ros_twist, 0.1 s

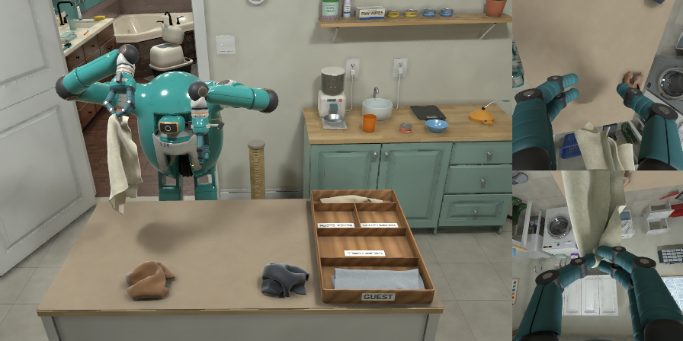R 560 -95 1301, 76 -8 -65, 10 100 0, 0, tips 0 -10 143, 12 7 145, -12 7 145. L 533 167 1115, 26 -1 -97, 97 0 26, 53, tips 0 35 146, 12 -34 146, -12 -34 146. Base. Camera 2011 377 1878, -87 -1 -48, 0 100 -3

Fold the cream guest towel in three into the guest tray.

right_twist: {linear: {x: 0.000, y: 0.000, z: 0.000}, angular: {x: 0.00, y: 0.00, z: 0.00}}
right_gripper: {position: 0.000}
right_thumb: {thumb_x: 0.000, thumb_y: 0.000, thumb_z: 0.000}
right_index: {index_x: 0.000, index_y: 0.000, index_z: 0.000}
right_middle: {middle_x: 0.000, middle_y: 0.000, middle_z: 0.000}
left_twist: {linear: {x: 0.000, y: 0.000, z: 0.000}, angular: {x: 0.00, y: 0.00, z: 0.00}}
left_gripper: {position: 0.053}
left_thumb: {thumb_x: 0.000, thumb_y: 0.000, thumb_z: 0.000}
left_index: {index_x: 0.000, index_y: 0.000, index_z: 0.000}
left_middle: {middle_x: 0.000, middle_y: 0.000, middle_z: 0.000}
cmd_vel: {linear: {x: 0.000, y: 0.000}, angular: {z: 0.00}}
